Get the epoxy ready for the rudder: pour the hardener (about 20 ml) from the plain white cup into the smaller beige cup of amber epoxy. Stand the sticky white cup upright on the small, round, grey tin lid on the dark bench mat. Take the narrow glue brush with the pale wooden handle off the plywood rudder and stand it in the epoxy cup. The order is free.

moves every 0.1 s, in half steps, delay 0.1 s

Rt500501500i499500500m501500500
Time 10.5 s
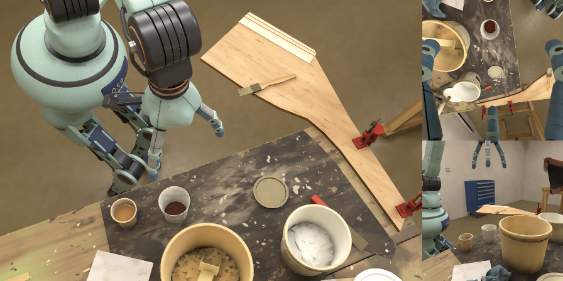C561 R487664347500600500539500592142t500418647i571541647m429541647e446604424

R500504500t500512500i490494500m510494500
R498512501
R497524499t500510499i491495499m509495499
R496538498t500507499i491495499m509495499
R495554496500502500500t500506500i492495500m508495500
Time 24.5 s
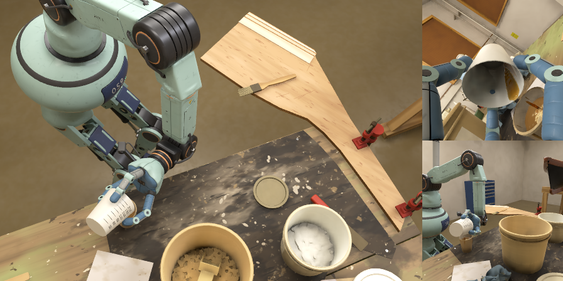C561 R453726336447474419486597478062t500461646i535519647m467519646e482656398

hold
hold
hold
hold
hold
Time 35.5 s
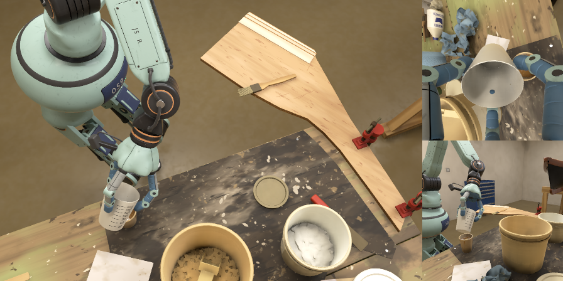C561 R459714338466578448543562566062t500461646i534519646m467519646e450605425

R557494533527500483500
R559496532526500484500
R562498533526500484500
R566504532524500486500
R571508529522500487500
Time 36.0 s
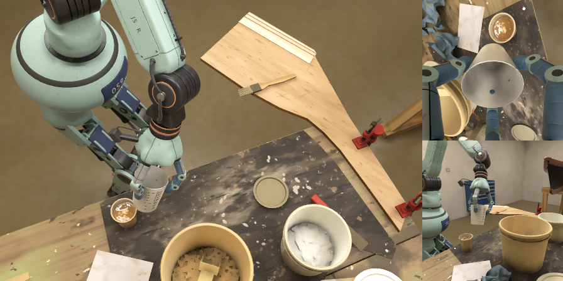C561 R476713347479592467550539577062t500461646i534519646m467519646e451605426

R573510528522500487500
R571508525521500488500
R572508522519500489500
R574506518517500490500
R577508514515500491500
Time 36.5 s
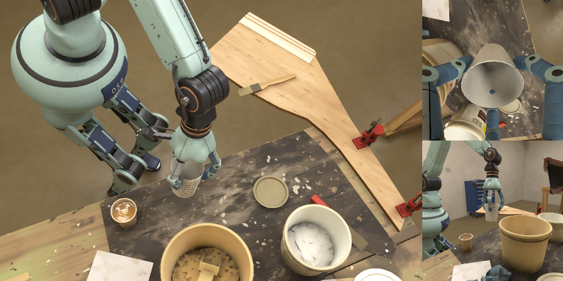C561 R496715354490598484553519583062t500461646i534519646m467519646e457610422

R574510511513500490500
R574512511511500491500
R571512513512500493500
R574514511510500494500
R578514509508500493500
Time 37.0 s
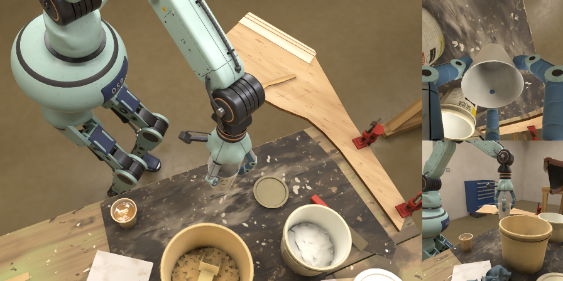C561 R517718357497600496554505584062t500461646i534519646m467519646e467618416

R575516508506500494500
R573520505504500495500
R573526500
R571530497502500499500
R561538496
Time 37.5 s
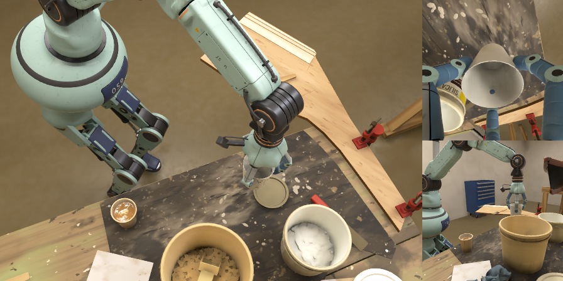C561 R537724359500600500554500584062t500461646i534519646m467519646e478631412

R544544495
R526544496
R512538497
R505532497
R502528499
